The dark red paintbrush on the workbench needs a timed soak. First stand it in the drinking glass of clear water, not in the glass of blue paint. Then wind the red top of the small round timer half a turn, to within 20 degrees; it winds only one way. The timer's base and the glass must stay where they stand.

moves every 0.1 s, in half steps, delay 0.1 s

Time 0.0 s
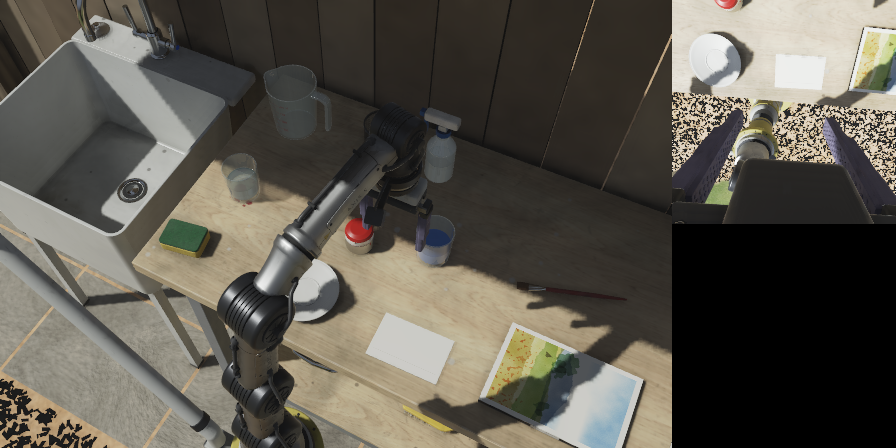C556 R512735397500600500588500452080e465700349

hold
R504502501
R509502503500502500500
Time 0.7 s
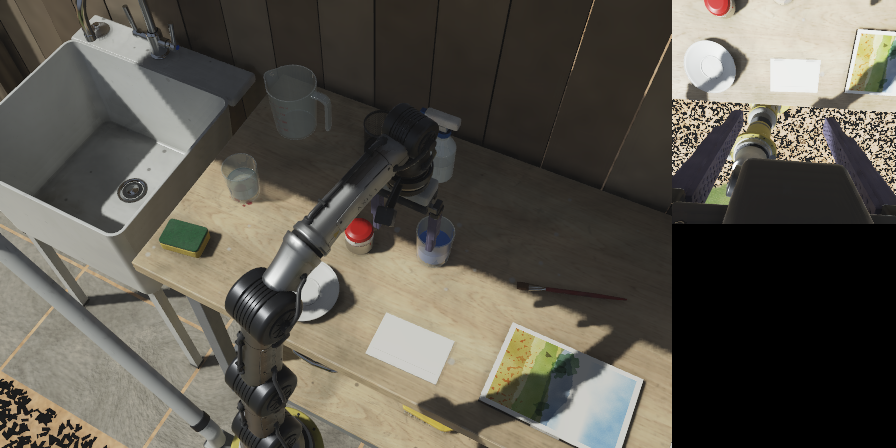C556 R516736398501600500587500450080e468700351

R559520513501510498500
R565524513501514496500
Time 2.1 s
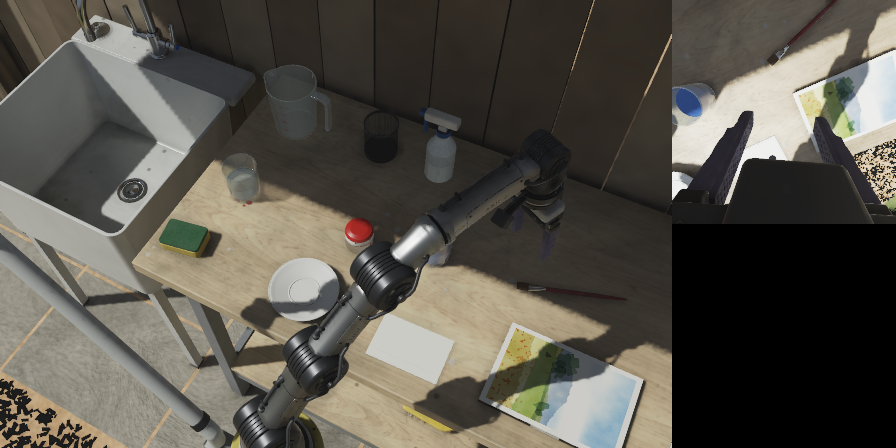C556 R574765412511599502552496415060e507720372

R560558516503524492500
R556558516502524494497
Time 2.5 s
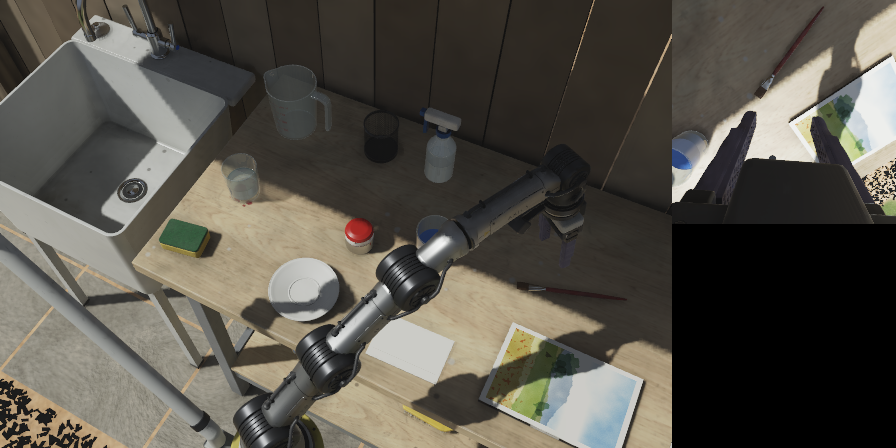C556 R587778415515599501536496407054e516730376

R543552511502524494500
R539552510502524494500
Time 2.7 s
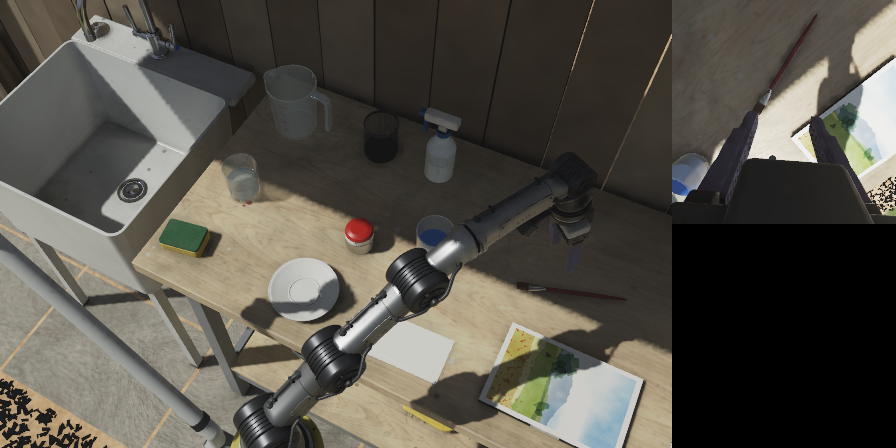C556 R592784416517599501528496404051e520735378

R534550511502522494500
R529548508502520494495
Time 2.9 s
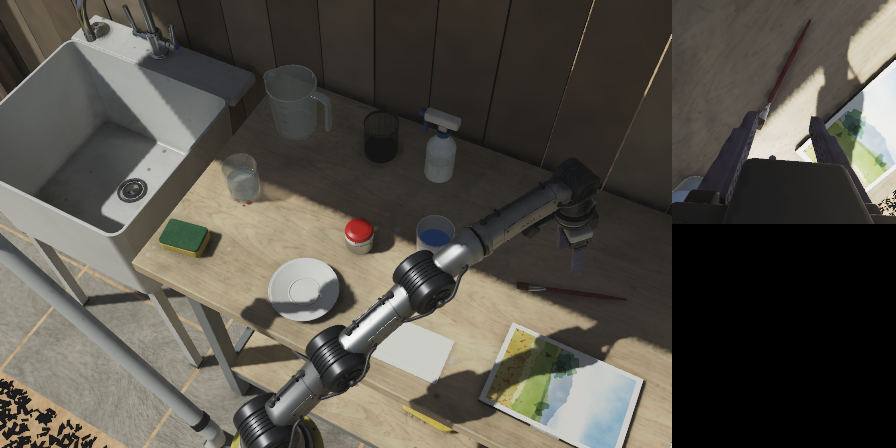C556 R596790417519598500519497402051e523740380

R525544507502520494500
R523538506503520497500
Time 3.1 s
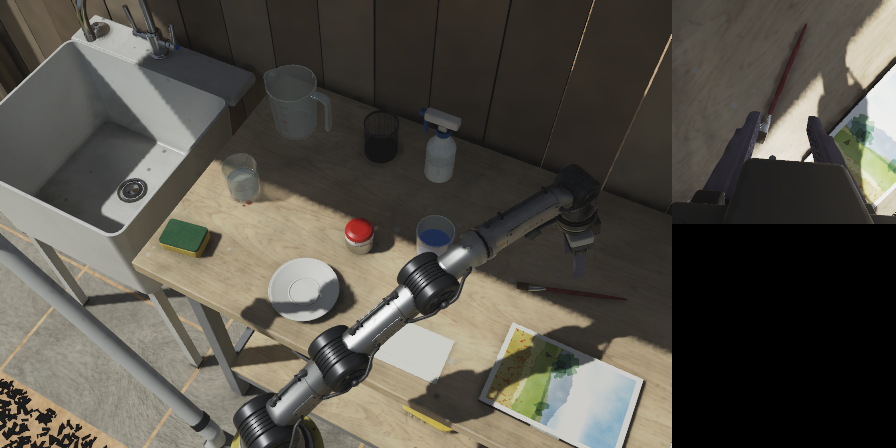C556 R599795418521598499511497401046e525743381

R519536505503518497500
R516534504501516496496
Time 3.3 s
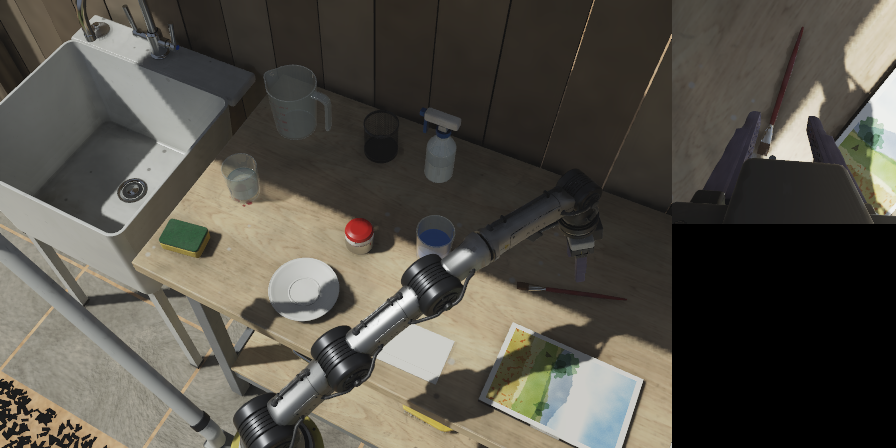C556 R601798419522598499505498400046e526746382

R514530503501516496500
R512528502501516496500
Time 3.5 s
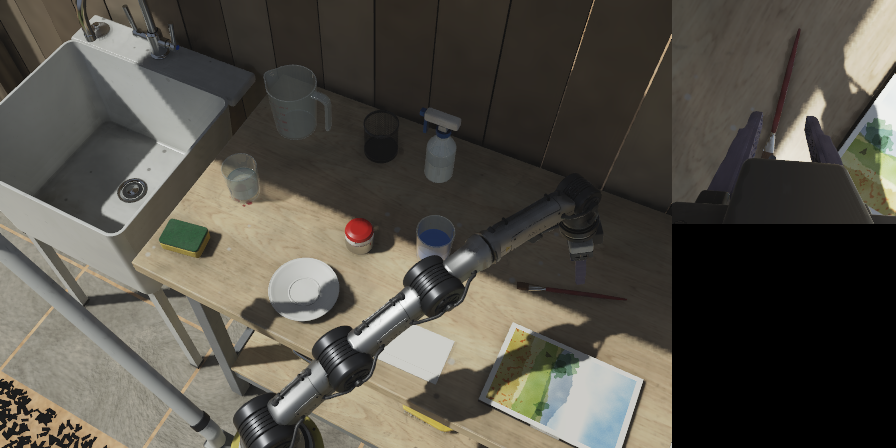C556 R603803419523597498497498400042e527749383

R510522502501514496500
R506520500501510496500
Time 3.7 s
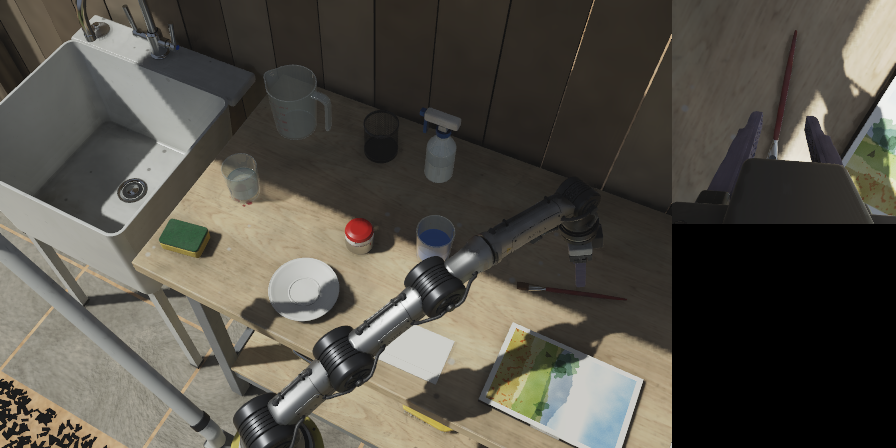C556 R605806419524597497491499400042e528750383

R504516499501508498500
R504514499501508498500
